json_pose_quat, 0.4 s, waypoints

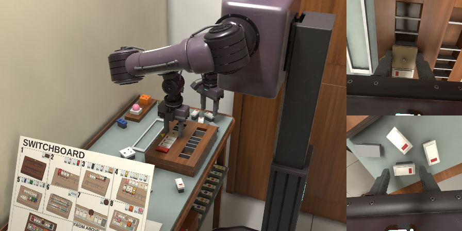R 269 -268 72, 0 0 -100, 92 -39 0, 56. L 334 -45 82, 0 0 -100, -100 -2 0, 44. Base. Camera -171 1081 935, 35 -77 -53, -91 -40 -1
{"right": {"position": [0.269, -0.268, 0.072], "rotation": [0.001, 0.833, 0.554, 0.000], "gripper": 0.056}, "left": {"position": [0.334, -0.045, 0.082], "rotation": [0.001, -0.713, 0.702, -0.001], "gripper": 0.044}, "base": [0.000, 0.000, 0.000]}

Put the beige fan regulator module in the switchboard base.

{"left": {"position": [0.335, -0.045, 0.075], "rotation": [0.000, -0.713, 0.701, 0.000], "gripper": 0.034}}
